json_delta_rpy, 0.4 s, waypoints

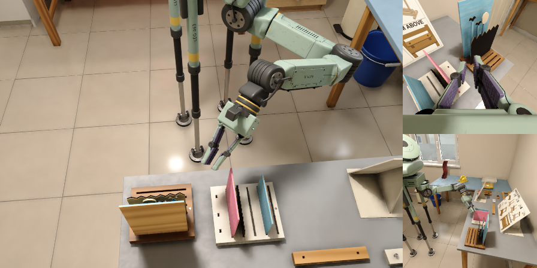R 706 -295 176, 40 -71 -57, -85 -52 4, 15. Base. Camera 1125 -472 924, -55 19 -81, 35 94 -1

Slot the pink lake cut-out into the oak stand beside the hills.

{"arm": {"position": {"x": -14.5, "y": 55.6, "z": -6.8}, "rotation": {"roll": 0.5, "pitch": 0.7, "yaw": 26.6}}, "base": {"forward": 0.1, "left": 0.0, "turn_left": 0.0}}
